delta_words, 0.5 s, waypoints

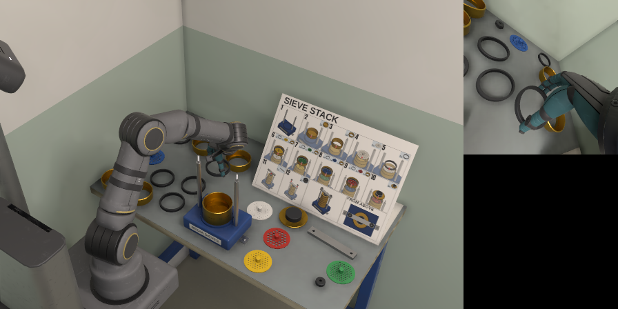R -33 1137 1272, 0 100 1, -42 0 91, 70, tips 12 -8 104, 18 74 106, 3 75 105. Base. Camera 1207, 1 65 76, 100 -1 0

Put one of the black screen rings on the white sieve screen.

R right 110 down 9 near 90 ccw 1 close 14t501525504i500483498m500493500 B501501500
